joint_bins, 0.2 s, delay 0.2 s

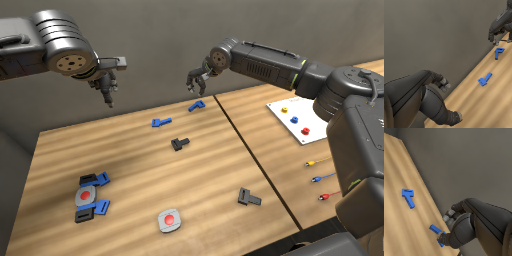R joints 85 43 -88 78 81 -52 10, 652 -199 928, 0 0 -100, 89 46 0, 23, tips 13 22 104, 20 57 105, 5 58 105, -8 33 55, -18 33 50. L joints 115 31 -106 103 75 -68 72, 560 65 1042, 0 0 -100, -100 9 0, 51, tips 13 -8 104, 20 -71 106, 5 -72 105, -8 -34 56, -18 -32 50. Torso joints 676. Base. Camera 130 -23 1344, 64 -19 -74, -29 -96 0

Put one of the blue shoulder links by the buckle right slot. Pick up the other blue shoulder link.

125 121 130 114 134 129 115 90 128 128 128 128 128 128 128 128 128 128 128 128 128 128 129 116 115 127 110 122 136 123 163 128 128 128 128 128 128 128 128 128 128 128 128 128 128 128 128 128 128 128
